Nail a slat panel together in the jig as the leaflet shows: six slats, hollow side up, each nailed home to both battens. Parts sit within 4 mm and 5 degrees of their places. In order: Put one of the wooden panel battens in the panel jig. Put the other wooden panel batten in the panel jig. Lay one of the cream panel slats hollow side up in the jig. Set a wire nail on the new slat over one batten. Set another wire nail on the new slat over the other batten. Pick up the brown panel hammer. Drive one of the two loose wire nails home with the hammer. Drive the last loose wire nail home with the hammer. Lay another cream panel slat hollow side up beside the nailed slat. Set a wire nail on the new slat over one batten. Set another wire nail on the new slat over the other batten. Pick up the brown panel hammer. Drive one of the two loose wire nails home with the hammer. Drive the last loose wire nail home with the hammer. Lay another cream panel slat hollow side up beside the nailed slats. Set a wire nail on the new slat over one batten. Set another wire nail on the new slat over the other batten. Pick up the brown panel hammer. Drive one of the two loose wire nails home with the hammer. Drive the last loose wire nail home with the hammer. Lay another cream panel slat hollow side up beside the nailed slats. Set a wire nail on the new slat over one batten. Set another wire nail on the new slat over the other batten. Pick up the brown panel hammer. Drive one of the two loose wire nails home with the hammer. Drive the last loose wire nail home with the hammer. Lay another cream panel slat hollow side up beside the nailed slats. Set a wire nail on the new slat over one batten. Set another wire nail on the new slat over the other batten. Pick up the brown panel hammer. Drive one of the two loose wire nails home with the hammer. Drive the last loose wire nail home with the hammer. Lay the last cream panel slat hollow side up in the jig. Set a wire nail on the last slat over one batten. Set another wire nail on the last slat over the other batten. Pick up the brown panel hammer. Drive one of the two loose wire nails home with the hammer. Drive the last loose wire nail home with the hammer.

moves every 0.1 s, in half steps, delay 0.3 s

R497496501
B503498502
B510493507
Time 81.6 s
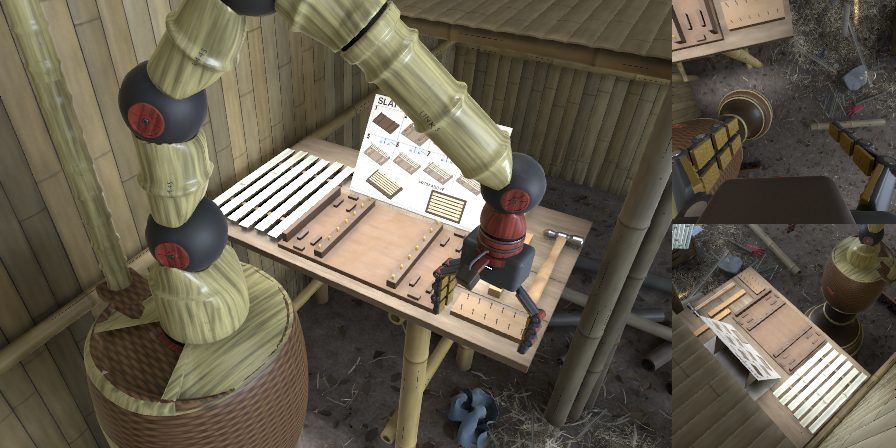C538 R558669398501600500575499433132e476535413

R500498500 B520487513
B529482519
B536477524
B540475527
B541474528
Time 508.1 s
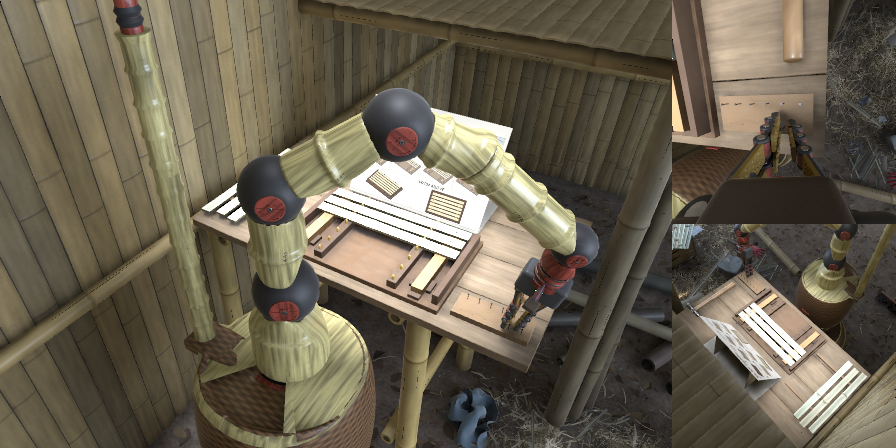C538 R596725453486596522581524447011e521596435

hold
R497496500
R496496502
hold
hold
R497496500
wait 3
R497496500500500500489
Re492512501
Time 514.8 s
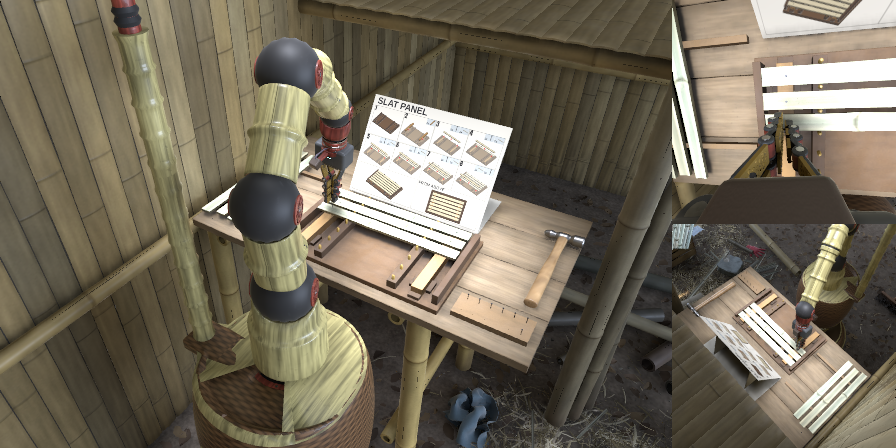C538 R496712560496599515583512445002e480587463

R503508503499500507500
R501508499
R500506497500500503500
R498506496
R498508496
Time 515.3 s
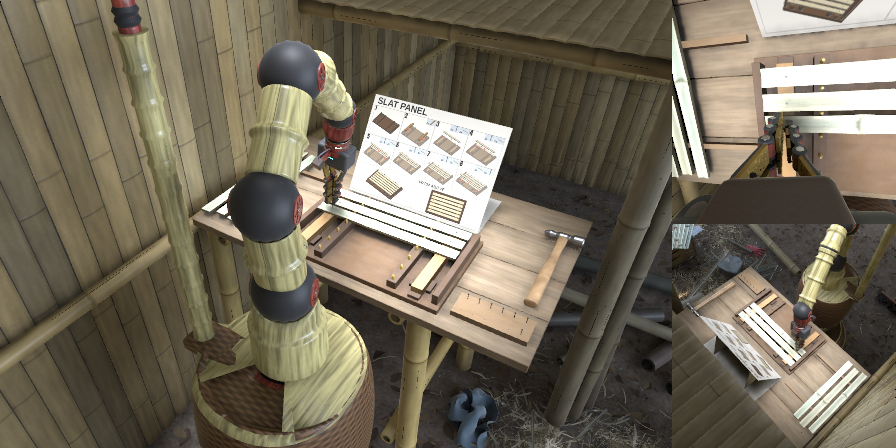C538 R497714561492599514582514445002e481588465

hold
hold
hold
hold
hold
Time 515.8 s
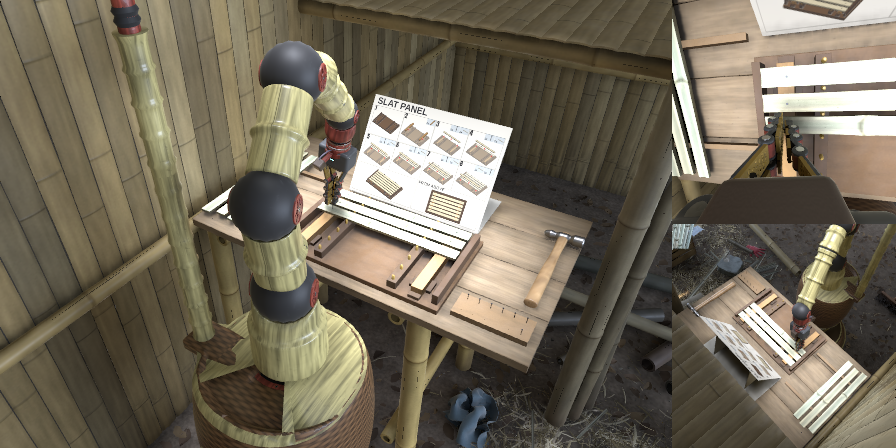C538 R497715561491599515582515445002e482589466

hold
R500508494503500503500
R500510494506500508500
R501512493508500512500
R500512494508500512500
R500514494506500511500
R498514496505500510500
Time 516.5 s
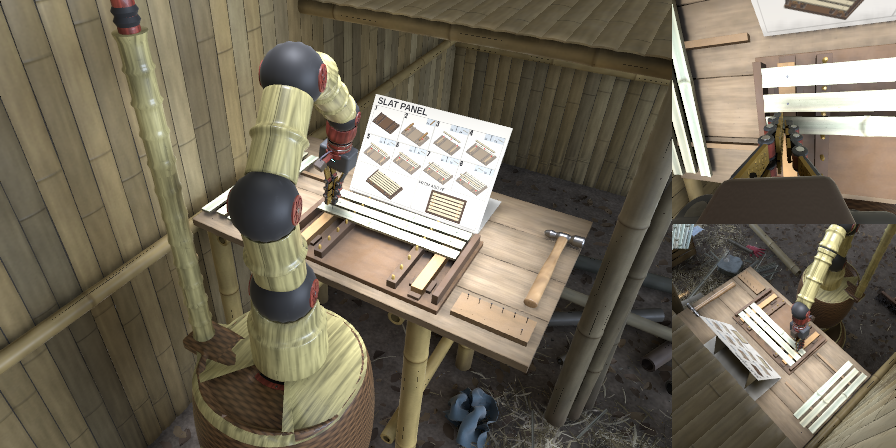C538 R496715561489598517582519446002e482589465

R498514496503500505500
hold
hold
hold
hold
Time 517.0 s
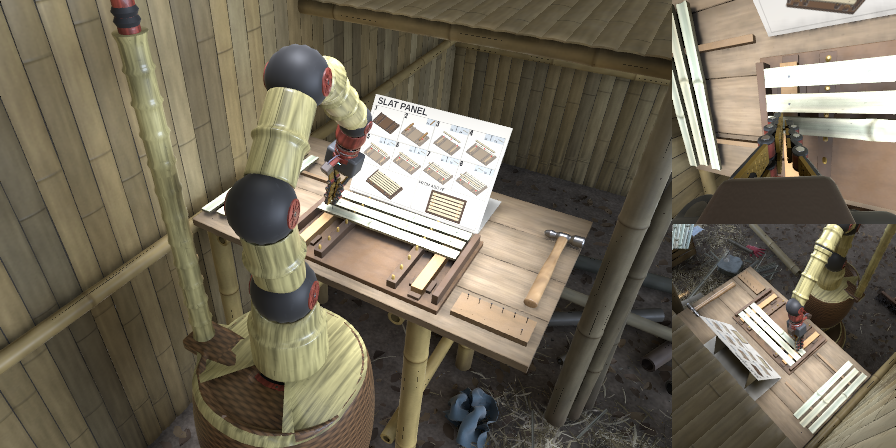C538 R497715561480596522580529447002e484589464

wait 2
R498516493503500505500
R498518493506500511500
R499518492509500514500
R499520492509500514500
R499522492508500512500
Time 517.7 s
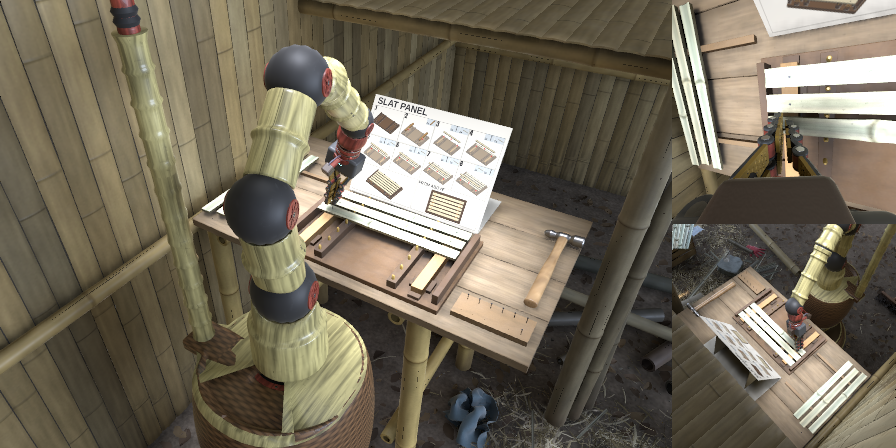C538 R497715561478594524579532448003e484589464

R498522493506500511500
R495522493502500507500
hold
hold
hold
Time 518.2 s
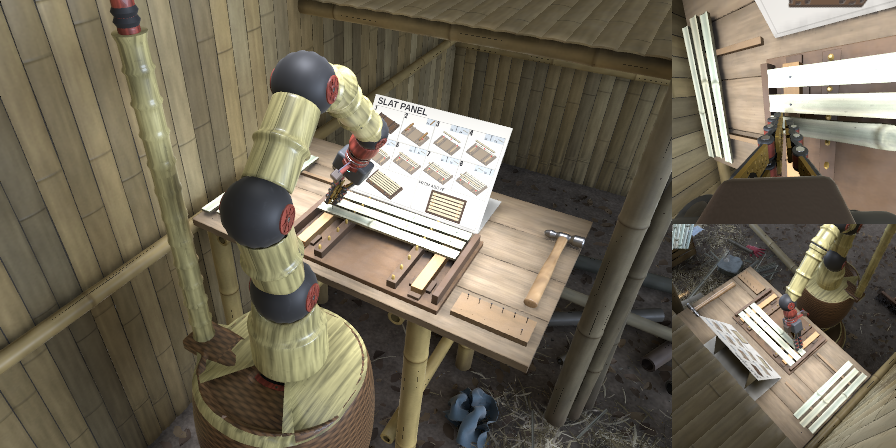C538 R498715560467589531574545451003e486591462

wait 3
R495522493502500504500
R495524493505500510500
R495524493506500511500
R495526493508500512500
R495526493506500511500
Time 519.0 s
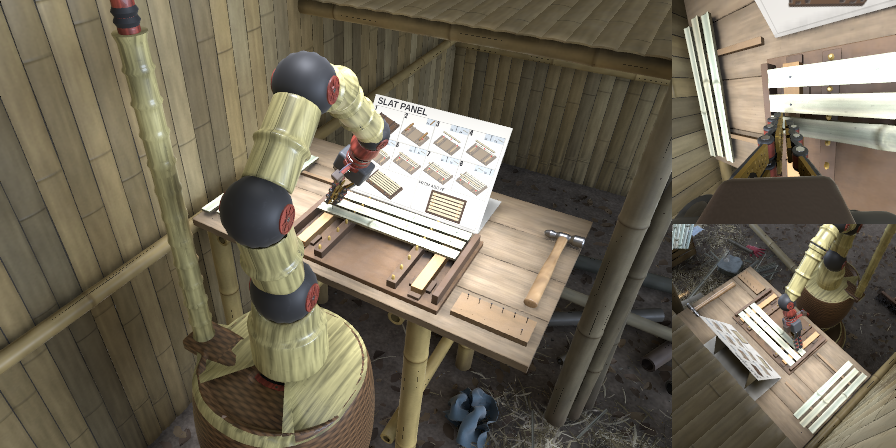C538 R498715560466588532574547451003e487592462

R494526495505500510500
R491526495
Re500522503
R490526496499500499500
hold
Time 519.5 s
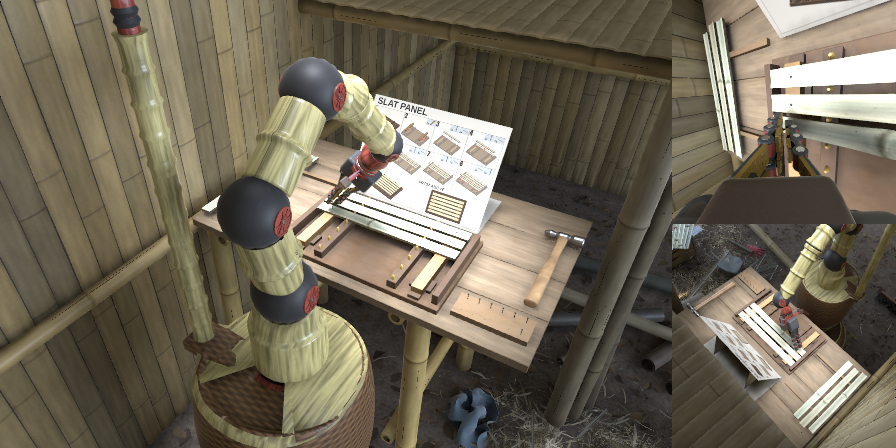C538 R499716560456581538568558455003e490594462

hold
hold
hold
R490528496
R488532495
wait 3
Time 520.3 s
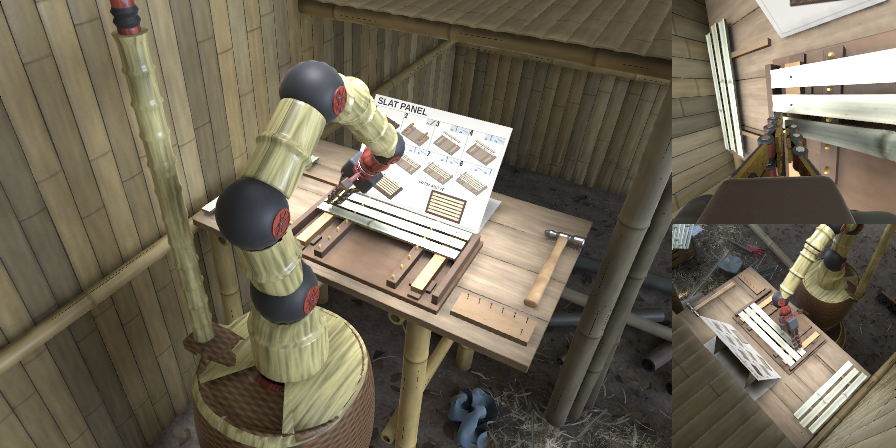C538 R499716560455580539567559455003e490595462

hold
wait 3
R491522495
R493512496
R496502496
R496494496
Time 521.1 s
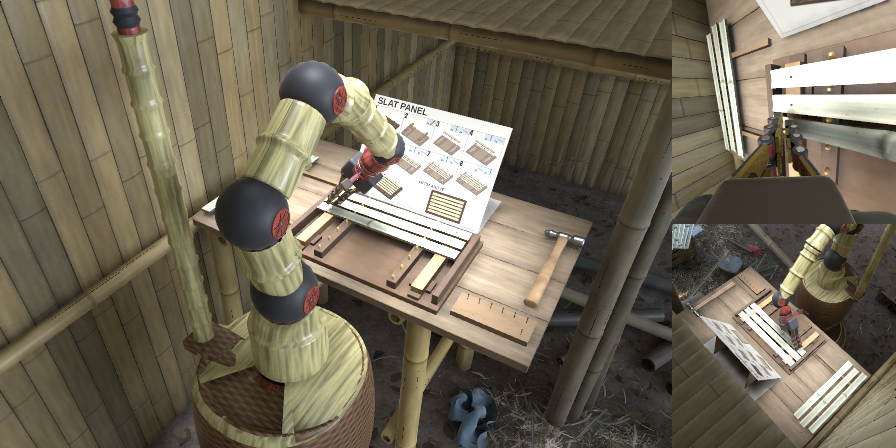C538 R499716560455580539567559456003e490595462

R498486496
R500478497
R500480497
hold
hold
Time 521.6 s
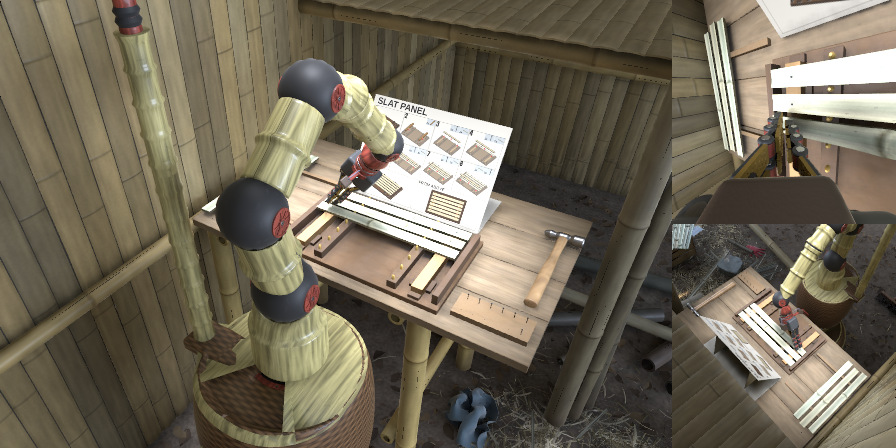C538 R499714560456581538568558455003e489594461

hold
hold
R515494484
R530490466500500497500
R549492442497500495500
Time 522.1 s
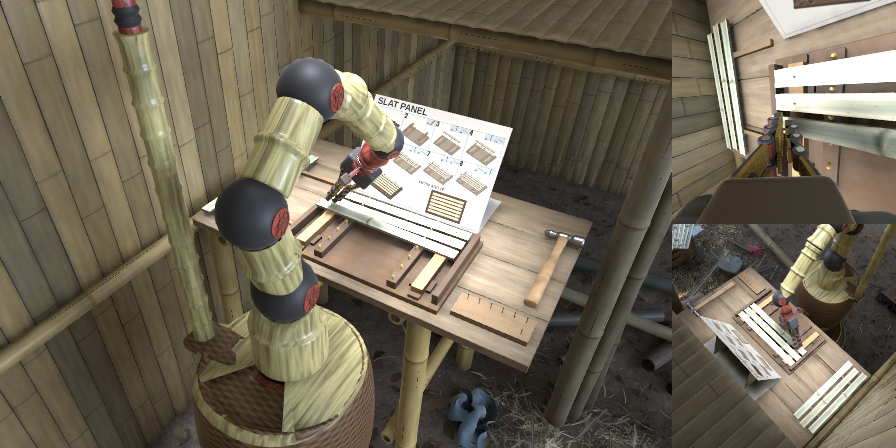C538 R498713560456581538568558455002e488594460

R565496424494500492500
R574498416495500490500
R575500415494500489500
R574502413494500489500
R575500415492500491500
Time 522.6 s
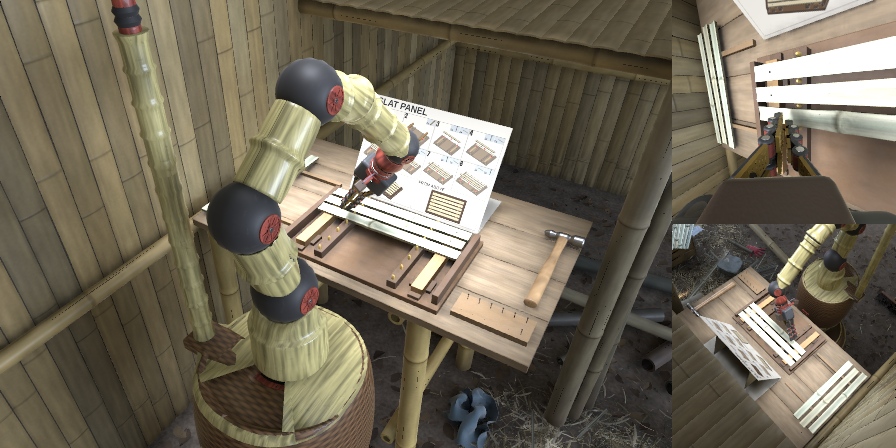C538 R510712547459583537570555454002e488592454

R575500415492500491500
R575500415492500488500
R574502413492500488500
R574500413494500489500
R575500415492500491500
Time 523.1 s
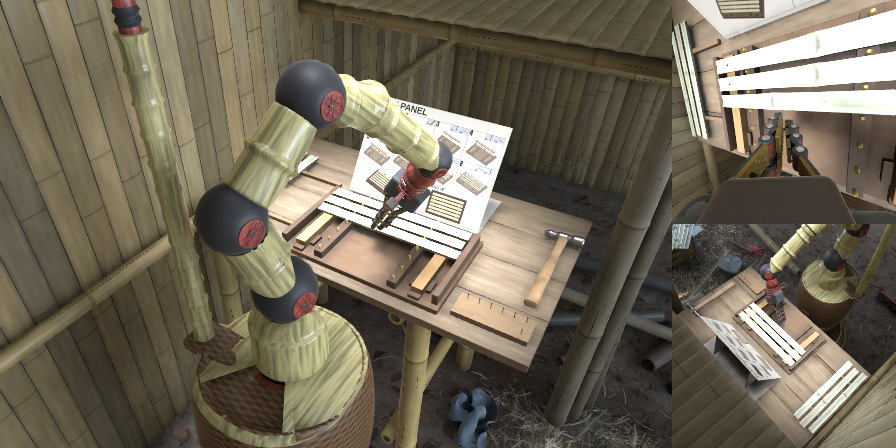C538 R530712525466588534574547451002e489590447

R577500413492500491500
R575502415494500489500
R575502415494500489500
R575500415492500488500
R575500415492500488500
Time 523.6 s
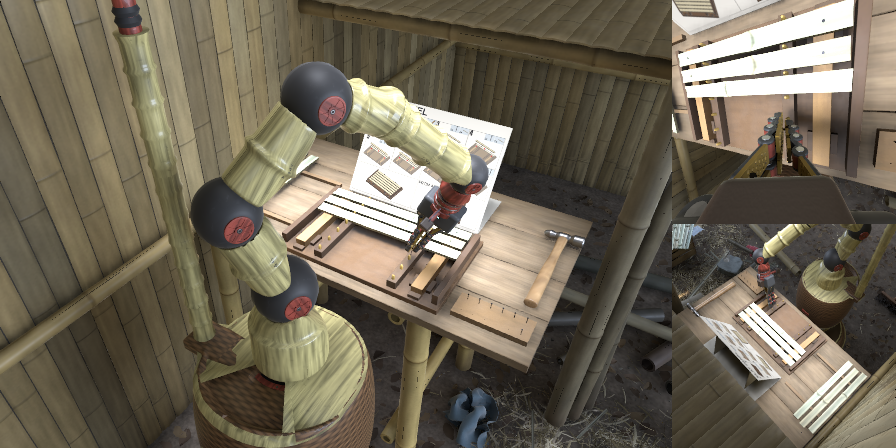C538 R548713505473592530577539449002e491589443

R575500415492500488500
R575498415494500489500
R575500415492500491500
R575500415492500491500
R574500416492500488500
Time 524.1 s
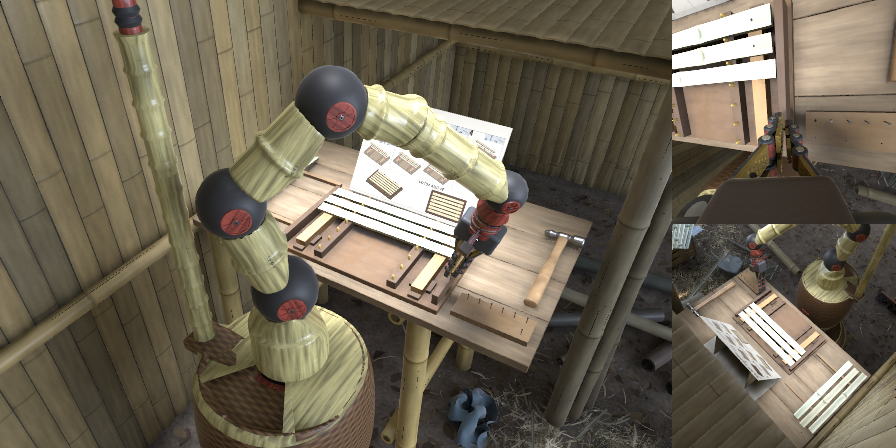C538 R568713483482595526580530448002e497589440

R571502419494500489500
R557510433495500490500
R542520452495500493500
R521528476
R507528493
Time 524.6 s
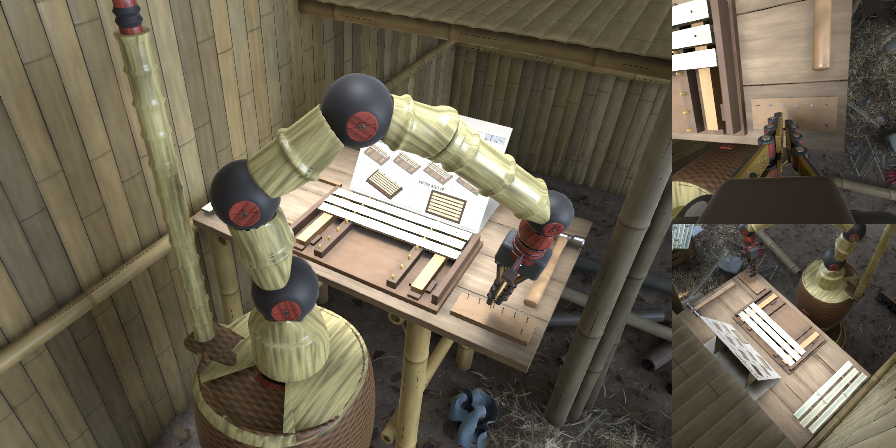C538 R588714461489597522582521447002e507591436

R499524499
R497514500
Re490520499
hold
R499496499
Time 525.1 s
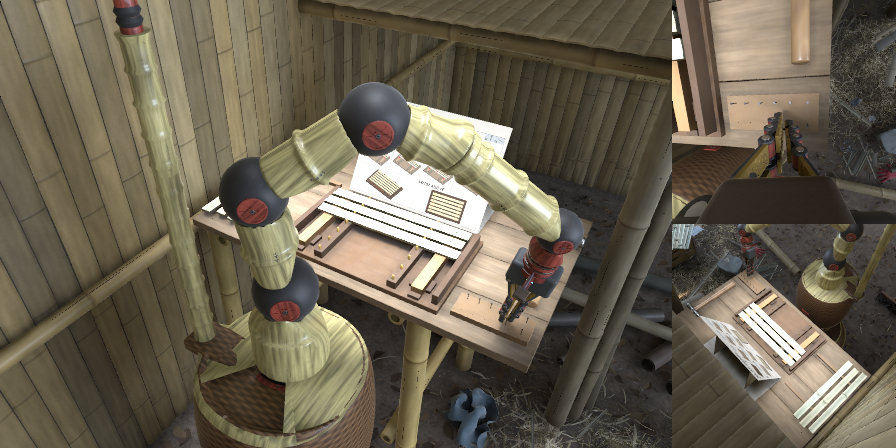C538 R594721454492598520582518446002e513594435

Re494508500
hold
hold
hold
hold
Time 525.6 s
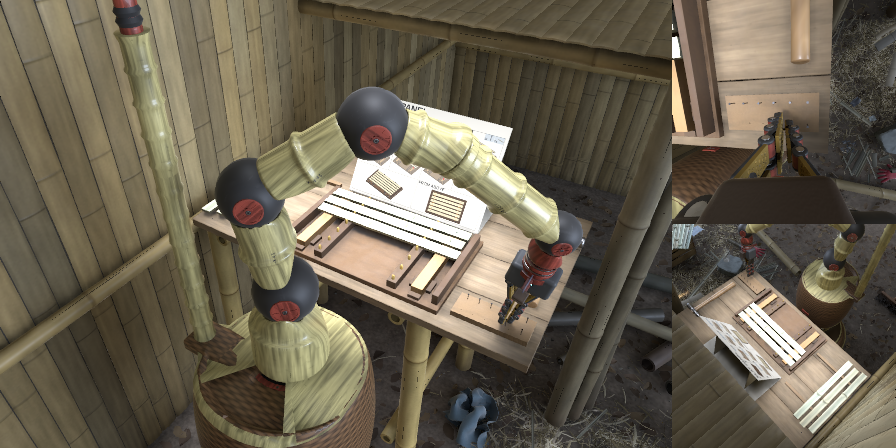C538 R594722454492598520582518446002e512596435

hold
R496498502
hold
R496496502
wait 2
R497500500
R499502499
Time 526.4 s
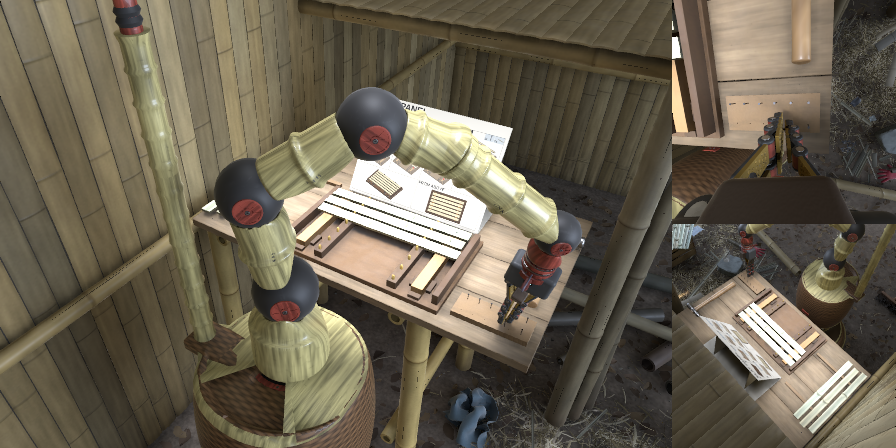C538 R593722454492598520582518446002e512596435

hold
hold
hold
hold
hold
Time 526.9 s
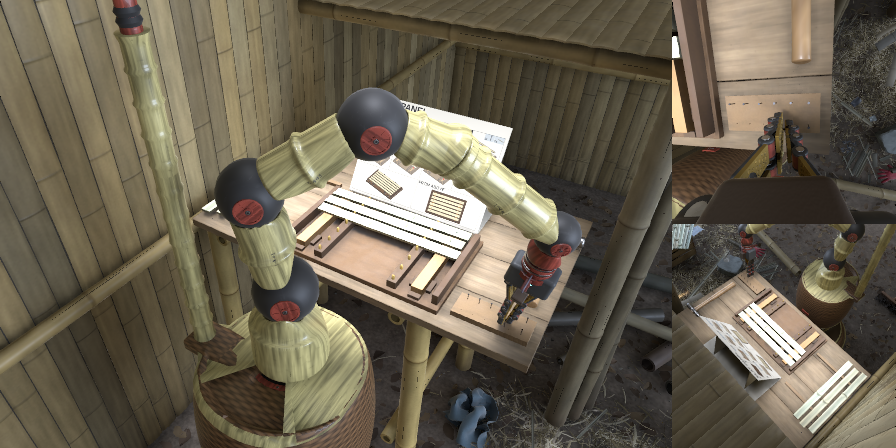C538 R593723454492598520582518446002e512596435

R497500500
hold
R497500500
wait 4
R497496500
R497492500
R501490499
R504492496
R504496496
hold
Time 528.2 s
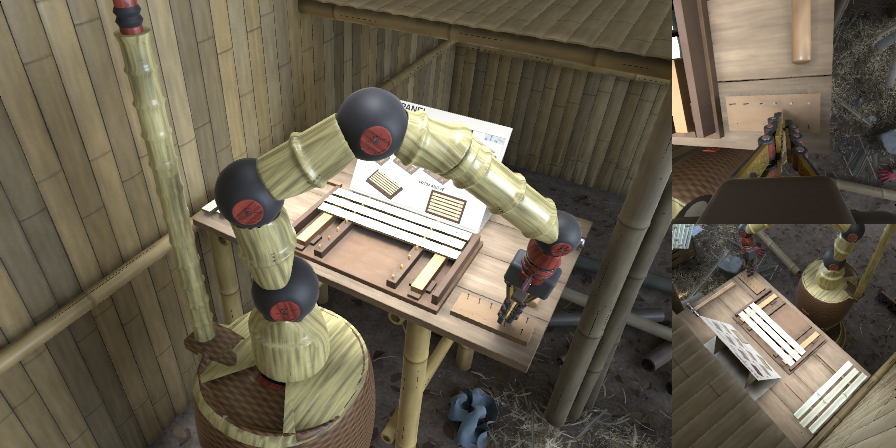C538 R593722455492598520582518446002e512596436

hold
hold
hold
hold
hold
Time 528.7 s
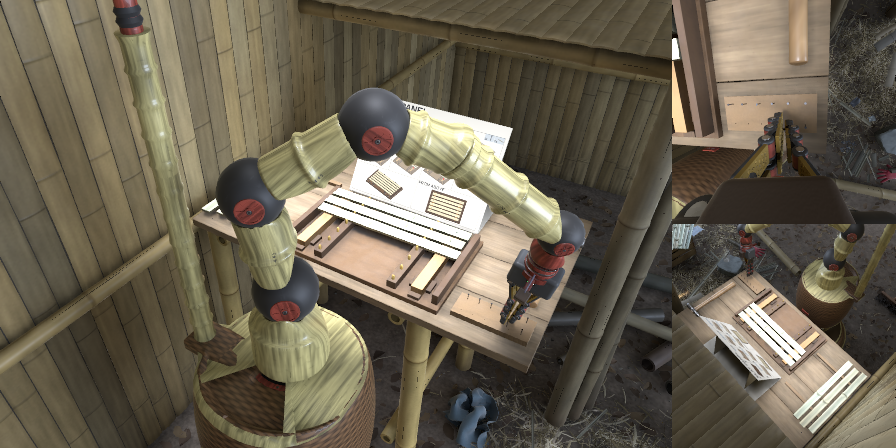C538 R594722454492598520582518446002e513596435

R501498496
R505500494
hold
hold
hold
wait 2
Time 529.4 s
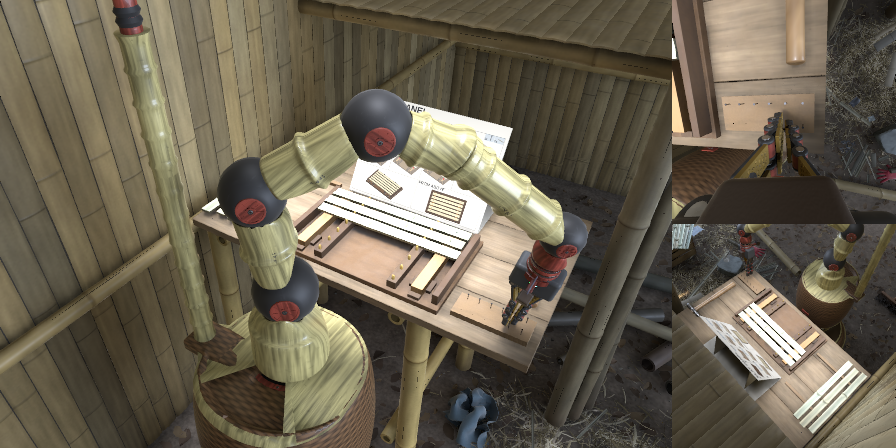C538 R595722453492598520582518446002e514597435

hold
R499498499
R499500499
R499502499
R497502500
R497500500
hold
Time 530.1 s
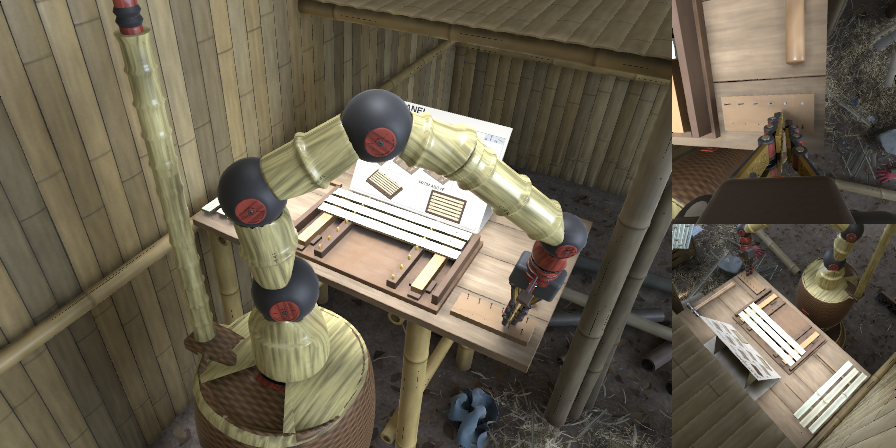C538 R595723453492598520582518446002e514597435

hold
hold
hold
R497502500
R497504500
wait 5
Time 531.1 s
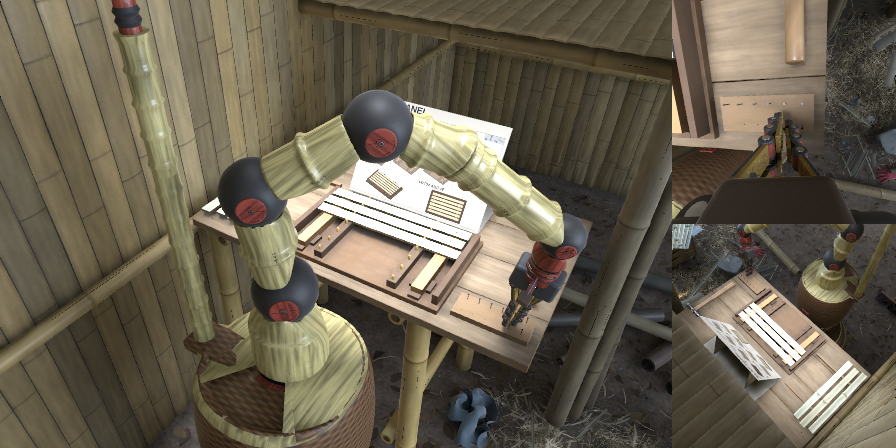C538 R596723453492598519582517446002e514597435

R497502503
R499500504
R496500502
R494500498
hold
R494502498
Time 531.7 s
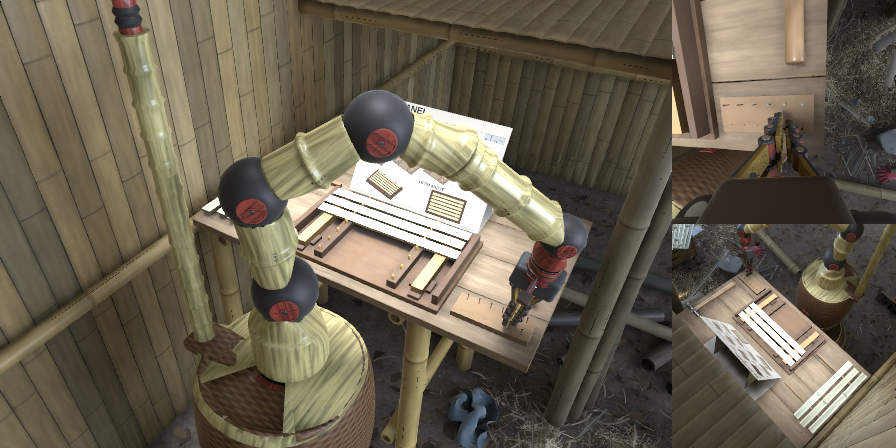C538 R596723453492598519582517446002e514597435

R494504498
hold
hold
hold
hold
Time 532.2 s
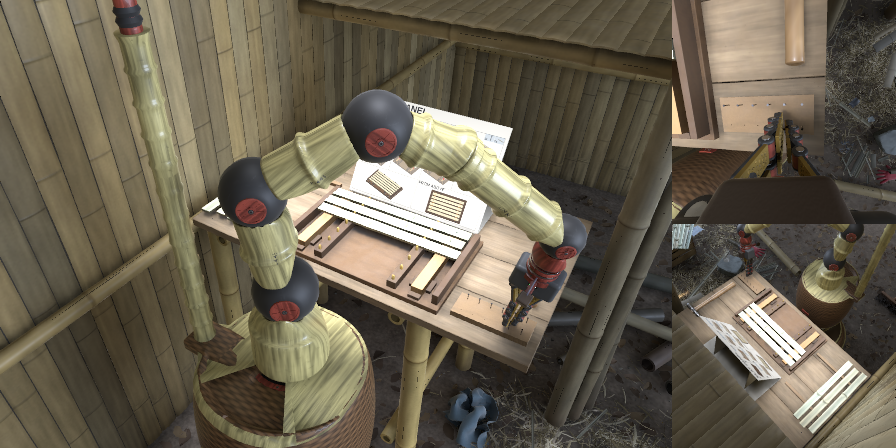C538 R596723453492598520582517446002e514597435

R492502501
R490500502
R492500501500500500500
R497500497
hold
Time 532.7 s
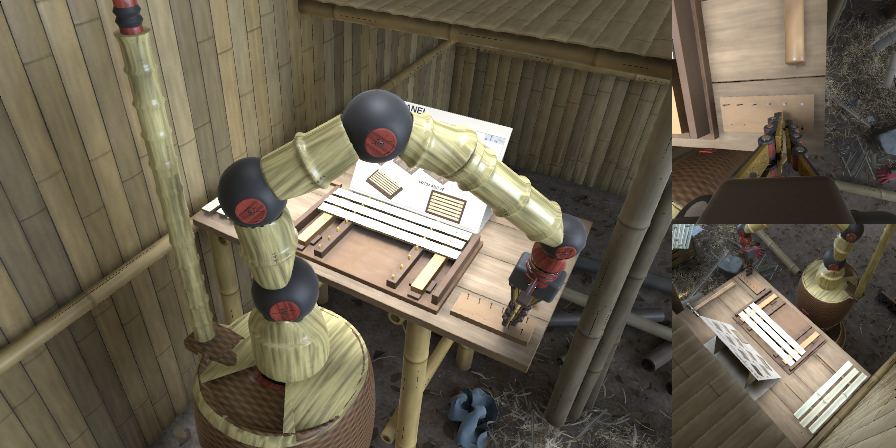C538 R595723453493598520582517446002e514597435

R499504499
hold
hold
hold
hold
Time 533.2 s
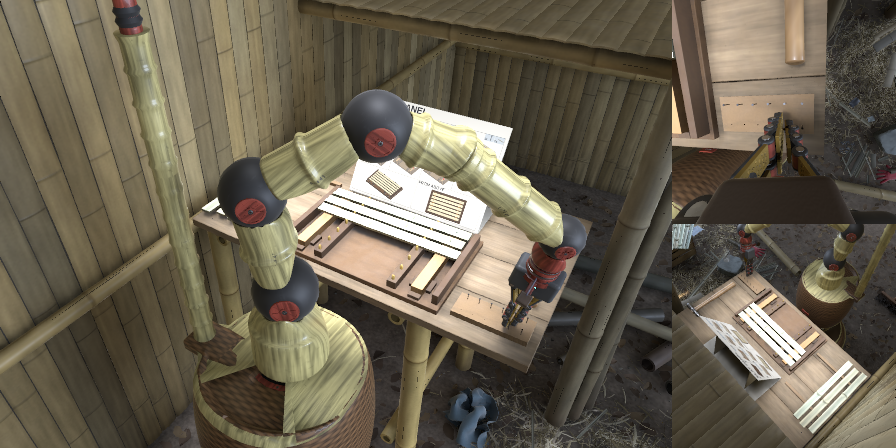C538 R596723453492598520582517446002e514597435

hold
R494502498
R493500496
R494500498
R496500502
hold
R497504500
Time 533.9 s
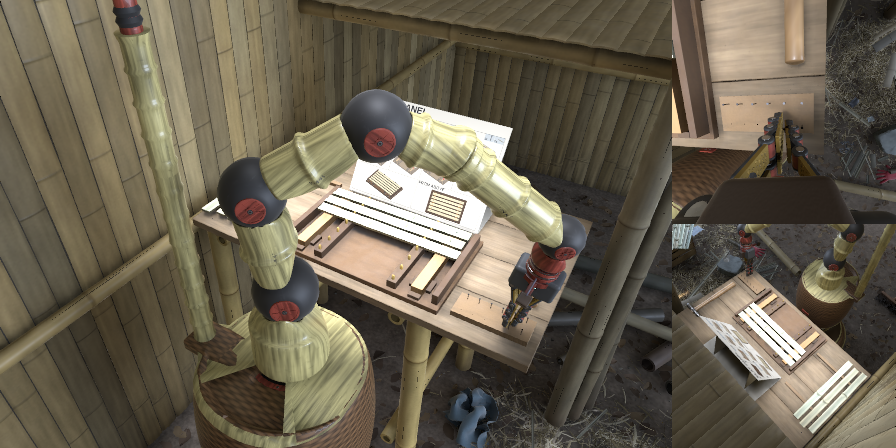C538 R595723453493598520582517446002e514597435

R497504500
hold
hold
hold
hold
